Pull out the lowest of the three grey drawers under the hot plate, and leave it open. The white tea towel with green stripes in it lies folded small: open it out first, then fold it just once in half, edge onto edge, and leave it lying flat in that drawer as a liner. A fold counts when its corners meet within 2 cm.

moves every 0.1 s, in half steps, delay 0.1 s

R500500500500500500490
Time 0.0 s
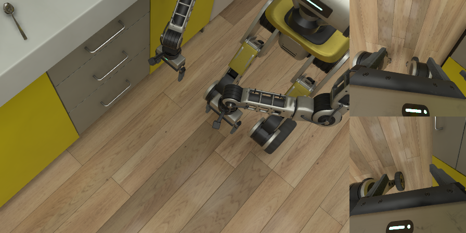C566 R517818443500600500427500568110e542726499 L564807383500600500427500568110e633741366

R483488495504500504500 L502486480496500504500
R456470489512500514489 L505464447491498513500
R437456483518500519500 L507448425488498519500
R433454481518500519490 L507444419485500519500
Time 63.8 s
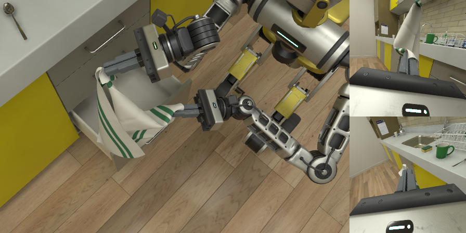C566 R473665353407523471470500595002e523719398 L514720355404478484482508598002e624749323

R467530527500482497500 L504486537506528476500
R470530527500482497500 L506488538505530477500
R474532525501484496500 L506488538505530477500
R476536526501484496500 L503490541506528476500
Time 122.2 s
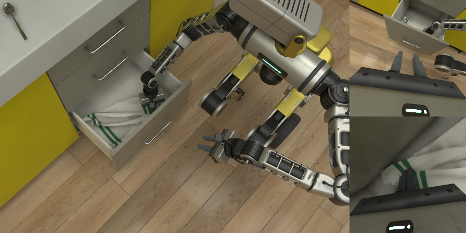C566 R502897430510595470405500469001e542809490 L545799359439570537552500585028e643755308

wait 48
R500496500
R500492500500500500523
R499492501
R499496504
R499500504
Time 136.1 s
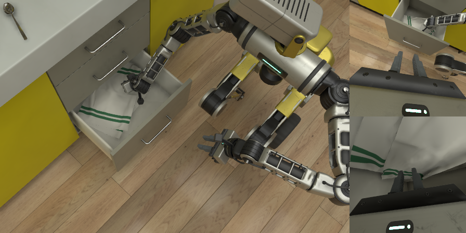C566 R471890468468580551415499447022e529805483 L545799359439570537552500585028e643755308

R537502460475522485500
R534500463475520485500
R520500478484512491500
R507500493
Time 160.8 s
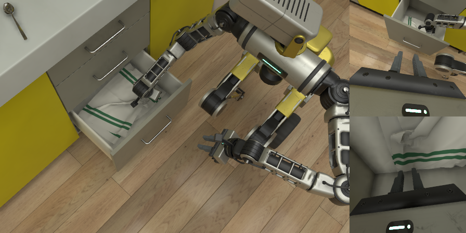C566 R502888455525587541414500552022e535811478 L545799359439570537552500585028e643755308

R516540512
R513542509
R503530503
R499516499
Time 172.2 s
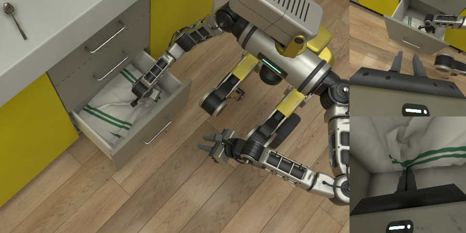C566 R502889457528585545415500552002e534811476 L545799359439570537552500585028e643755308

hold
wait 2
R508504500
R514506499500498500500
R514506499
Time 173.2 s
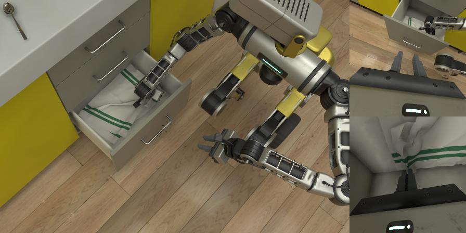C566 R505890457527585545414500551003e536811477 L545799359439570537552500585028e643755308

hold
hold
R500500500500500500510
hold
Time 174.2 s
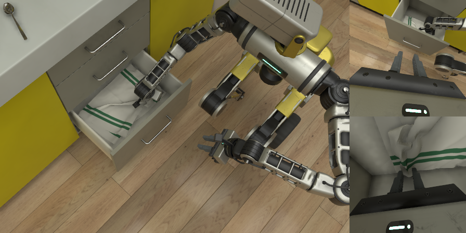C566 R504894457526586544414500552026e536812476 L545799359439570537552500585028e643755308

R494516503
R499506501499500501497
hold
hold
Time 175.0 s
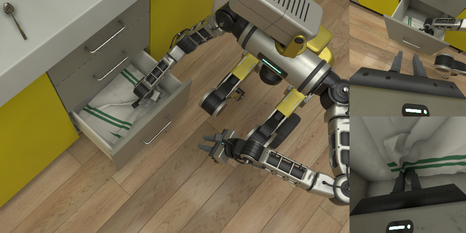C566 R503897458526587543414500552015e535812475 L545799359439570537552500585028e643755308

hold
R500500500500500500494
hold
R500500500500500500495
hold
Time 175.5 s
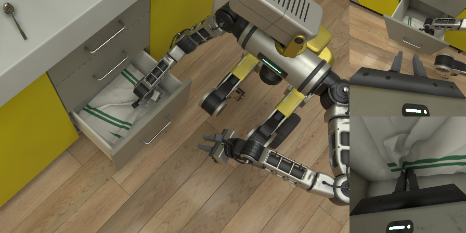C566 R503897458526587543414500552002e535812475 L545799359439570537552500585028e643755308

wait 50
R503488497503500500500
R507474495504500498500
R508468494
R507472495503500497500
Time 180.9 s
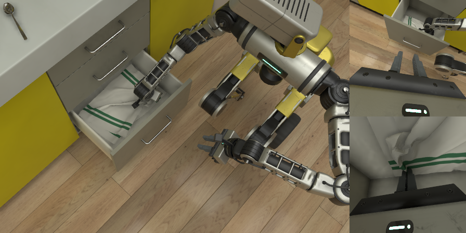C566 R504893457526586544414500552002e536812477 L545799359439570537552500585028e643755308

R503484500
R500498503
R496510504501500499500
R492516506
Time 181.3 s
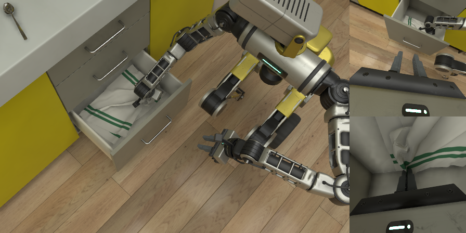C566 R504891457527585545414500552002e535811477 L545799359439570537552500585028e643755308

R490516507499500501500
R489514509
R486512512
R485512510499500501500
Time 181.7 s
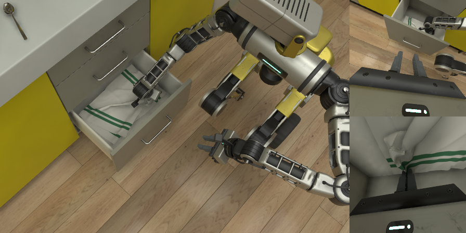C566 R502894459527585545414500552002e534811475 L545799359439570537552500585028e643755308

R485512510
R488510510
hold
hold
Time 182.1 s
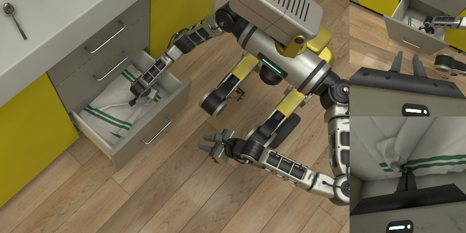C566 R499896461527586544414500552002e533811474 L545799359439570537552500585028e643755308

hold
R508500494
R517502488
R518504487
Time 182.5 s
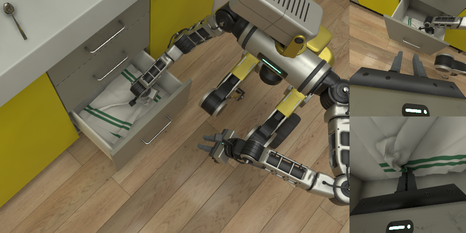C566 R500896460526586544414500552002e533811474 L545799359439570537552500585028e643755308

R514506491
R508504494
hold
hold
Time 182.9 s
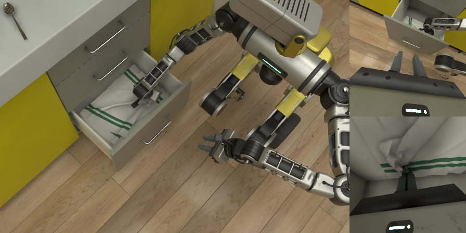C566 R503896459526586545414499552002e535812474 L545799359439570537552500585028e643755308

hold
hold
R503504500
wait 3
R503506500
R504506498
R508504497
R513504495499500499511
R512504492
R510504493500500500507
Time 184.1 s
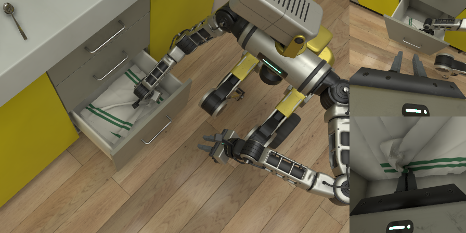C566 R504897458527586544414500552013e536812474 L545799359439570537552500585028e643755308

R510502495
R508502497500500500508
R506502497
hold
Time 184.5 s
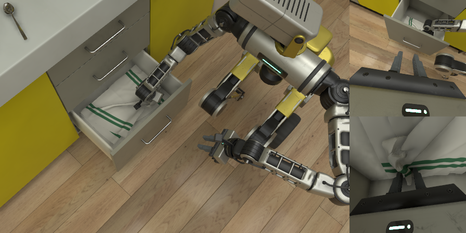C566 R505897457526586545414499552028e537813474 L545799359439570537552500585028e643755308

R501500499
hold
R501502501
hold
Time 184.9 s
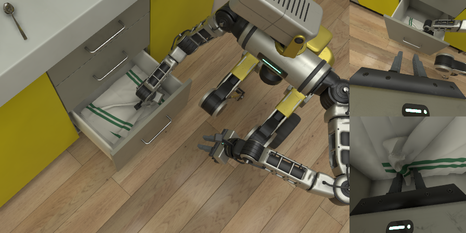C566 R506897457526586544414500552028e537813474 L545799359439570537552500585028e643755308

hold
R500498500
R499494501
R494494503
R487498505
R485500505
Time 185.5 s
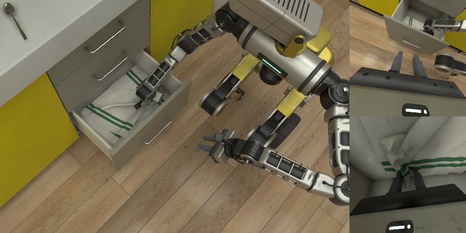C566 R505896457526586545414500552028e536812475 L545799359439570537552500585028e643755308

R487502505
R492504503
R497506500
hold
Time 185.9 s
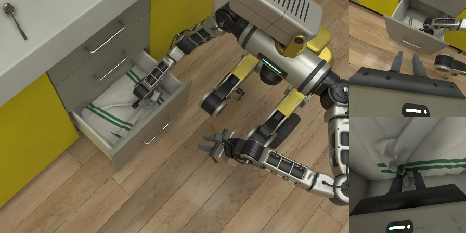C566 R503896458527586545414500552028e535812474 L545799359439570537552500585028e643755308

hold
R500502500
hold
hold
R500504500
R501506501
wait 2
R503508503
R503508503500500500503
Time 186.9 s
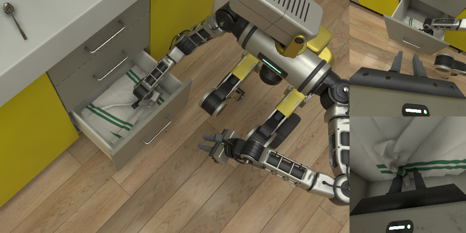C566 R503897458527585545414500552028e535812473 L545799359439570537552500585028e643755308

R504506501
R507506498500500500505
R510506498
R511508497500500500507
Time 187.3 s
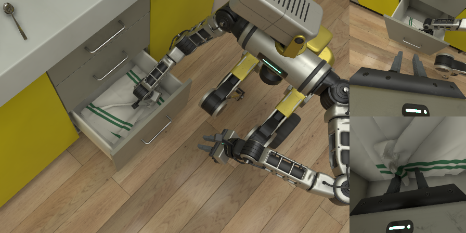C566 R503897458527585545414500552036e535812473 L545799359439570537552500585028e643755308

R511508497
R513508495499500499506
R513506495
R511506497499502501507
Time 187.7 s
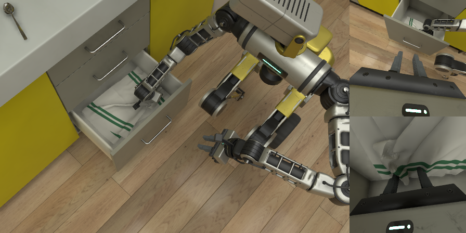C566 R505897457527585544414500551048e536812474 L545799359439570537552500585028e643755308

R511508497
R510508495500500500506
R511508497
R511508497500500500505
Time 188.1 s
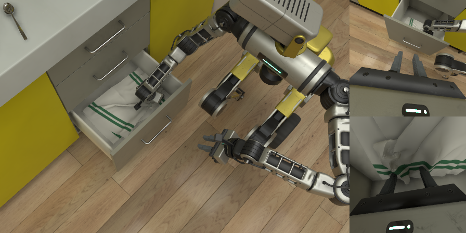C566 R506897456527586544414500552060e536813474 L545799359439570537552500585028e643755308

hold
hold
hold
hold
R500492494
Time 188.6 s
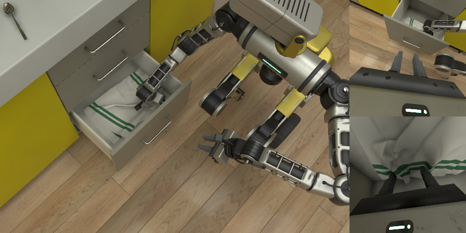C566 R506897456527586544414500552064e537813474 L545799359439570537552500585028e643755308

R500484492500502500490
R498482493500510500490
R500484492499518501491
R501486490499528501500
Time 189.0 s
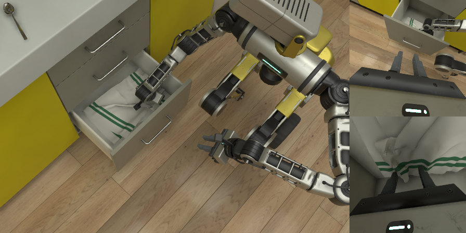C566 R506894454529586543417500556055e537813474 L545799359439570537552500585028e643755308

R503490491499534501480
R505494491499536501500
R507496493500534500497
R507498495499534499500
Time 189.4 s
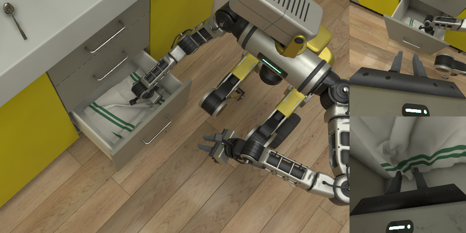C566 R507892452538586533435500576030e537813474 L545799359439570537552500585028e643755308

R507498495500536497500
R508500497503536497500
R510502495501536499495
R510502498500536497500
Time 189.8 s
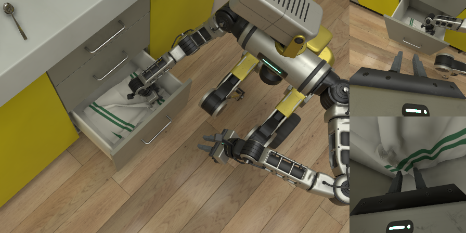C566 R509892452546586523455500589025e538813474 L545799359439570537552500585028e643755308

R510502498500534497497
R510502498503534497500
R511504497501536496500
R511504497500536497500
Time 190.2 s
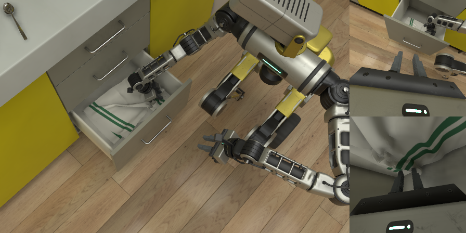C566 R511892451553584509483500599022e540814474 L545799359439570537552500585028e643755308

R508502497501532499500
R504500498501520499500
R503500500500506500497
R501502501500500500500
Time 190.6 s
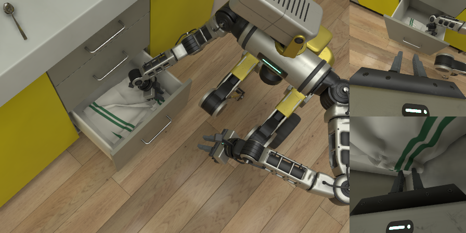C566 R512892451554584501499500600019e542815475 L545799359439570537552500585028e643755308

hold
R499500499
hold
hold
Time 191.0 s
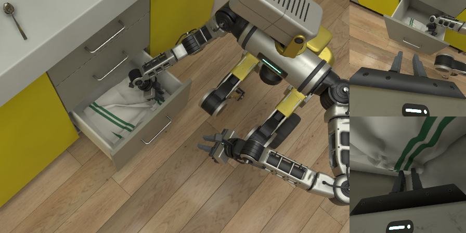C566 R512893451555584501498500600019e542815475 L545799359439570537552500585028e643755308

hold
R510504493
R518508487
R515514492
R504518501
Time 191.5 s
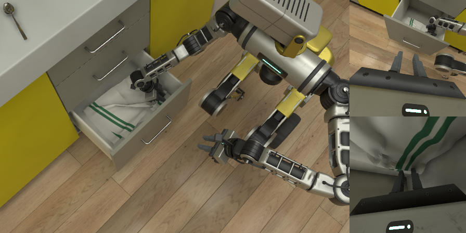C566 R515894449555584501498500600019e544815474 L545799359439570537552500585028e643755308

R496514507
R491506513
R486500515
R488500513
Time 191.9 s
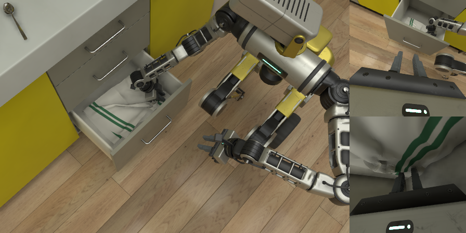C566 R514896451555584501498500600019e542815474 L545799359439570537552500585028e643755308

R492500509
hold
hold
hold
R498490496500504500500
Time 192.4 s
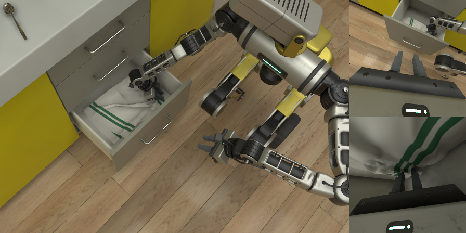C566 R512896452555584501498500600019e541815474 L545799359439570537552500585028e643755308

R500480492499510501500
R501480487499520501500
R506488484500528500500
R508494480501534499500
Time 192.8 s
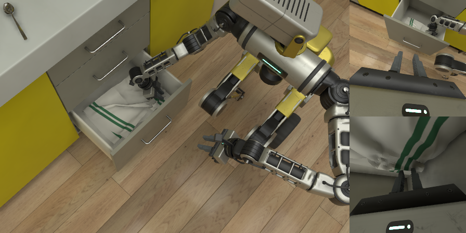C566 R512892450553584493512500599019e544815476 L545799359439570537552500585028e643755308

R508496480501534499500
R505496486499522499500
R501498496
R501500501500502500500
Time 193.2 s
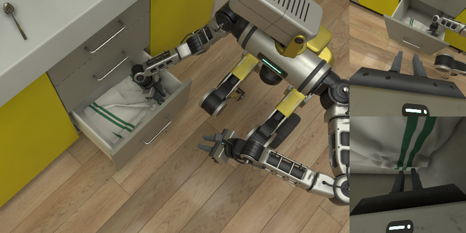C566 R513892447552584485528500596019e547816476 L545799359439570537552500585028e643755308

hold
hold
R501510499500504497500
R503520497498508496500
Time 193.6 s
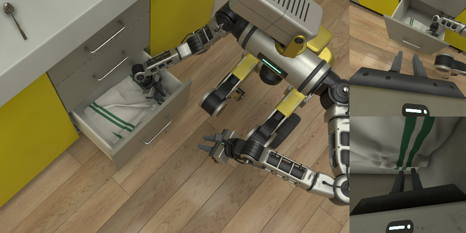C566 R514892447553584484529500596019e547816475 L545799359439570537552500585028e643755308

R500522500498508496500
R497518503
R497510503
hold
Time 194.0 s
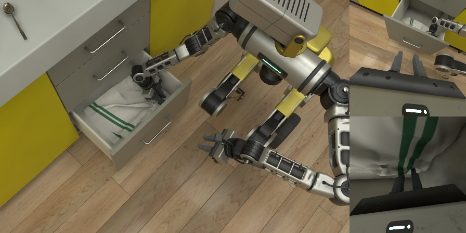C566 R514896447554582481533500594019e545816474 L545799359439570537552500585028e643755308

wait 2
R501502501
R503506500
R504506498
R504506498
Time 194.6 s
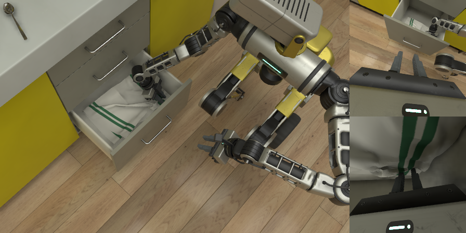C566 R514897447553582482533500594019e545816473 L545799359439570537552500585028e643755308

hold
R504506498
hold
R504506498500500500493
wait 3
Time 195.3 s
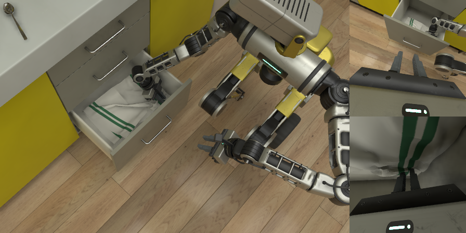C566 R514897447553583482533499595012e545816473 L545799359439570537552500585028e643755308

R504506498499500501496
hold
R504506498499500499495
hold
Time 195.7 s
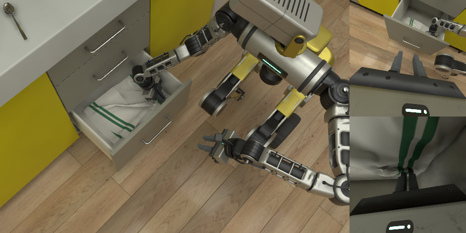C566 R514897447553583482533500595002e546816474 L545799359439570537552500585028e643755308

hold
hold
R504500496
R507496493499500499500
R510494493
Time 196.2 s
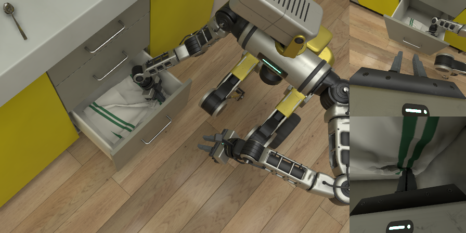C566 R514896447554582481533500595002e546816473 L545799359439570537552500585028e643755308

R511492491498500496500
R512492490498500496500
R511494491498500496500e502498504
R507498495e497498506
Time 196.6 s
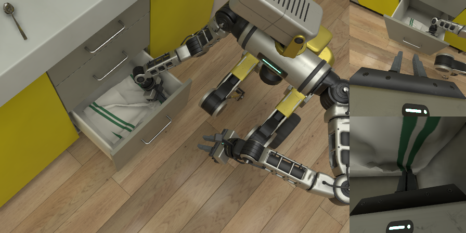C566 R517895445556581480533500594002e547817474 L545799359439570537552500585028e643755308

hold
hold
hold
R500490500500498500500
R500480500500496503500
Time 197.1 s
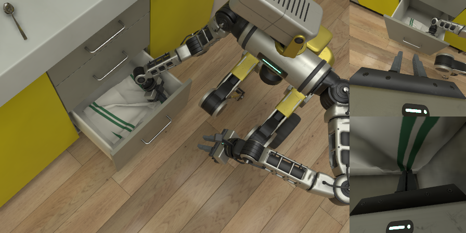C566 R517895444556580480533500595002e547816474 L545799359439570537552500585028e643755308

R499474499
R500474500501498501500
R500476500501498501500
R500480500501496501500
